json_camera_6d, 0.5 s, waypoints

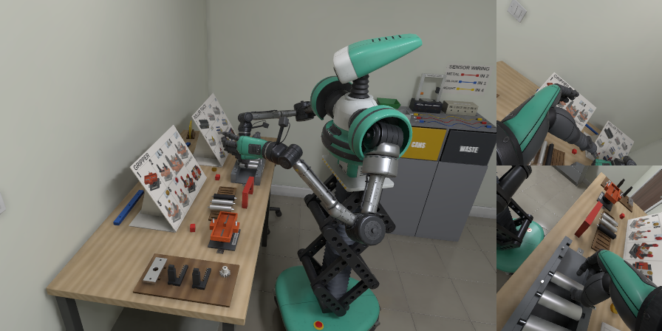R -4 -11 1694, 7 78 62, -18 62 -76, 16, tips 14 25 124, 15 68 125, 7 44 68, -10 41 61, -21 39 55. L -23 -105 1183, -25 -36 90, 97 -7 24, 96, tips 15 12 123, 21 -106 124, 4 -106 125, -13 -107 122, -28 -104 102. Base. Camera 1686, 3 -88 -47
{"right": {"position": [-0.004, -0.011, 1.694], "rotation": [0.981, 0.058, -0.186, -0.181, 0.625, -0.760], "gripper": 0.016, "thumb": [0.014, 0.025, 0.124], "index": [0.015, 0.068, 0.125], "middle": [0.007, 0.044, 0.068], "ring": [-0.010, 0.041, 0.061], "little": [-0.021, 0.039, 0.055]}, "left": {"position": [-0.023, -0.105, 1.183], "rotation": [0.027, -0.929, -0.369, 0.968, -0.068, 0.243], "gripper": 0.096, "thumb": [0.015, 0.012, 0.123], "index": [0.021, -0.106, 0.124], "middle": [0.004, -0.106, 0.125], "ring": [-0.013, -0.107, 0.122], "little": [-0.028, -0.104, 0.102]}, "base": [0.000, 0.000, 0.000]}

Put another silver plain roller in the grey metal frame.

{"right": {"position": [-0.037, -0.010, 1.582], "rotation": [0.979, 0.193, -0.070, -0.181, 0.646, -0.741], "gripper": 0.017, "thumb": [0.015, 0.024, 0.124], "index": [0.015, 0.068, 0.125], "middle": [0.006, 0.045, 0.073], "ring": [-0.010, 0.041, 0.064], "little": [-0.021, 0.038, 0.060]}, "left": {"position": [-0.023, -0.105, 1.183], "rotation": [0.027, -0.929, -0.369, 0.968, -0.069, 0.243], "gripper": 0.096, "thumb": [0.015, 0.012, 0.123], "index": [0.021, -0.106, 0.124], "middle": [0.004, -0.106, 0.125], "ring": [-0.013, -0.107, 0.122], "little": [-0.028, -0.104, 0.102]}, "base": [0.000, 0.000, 0.000]}
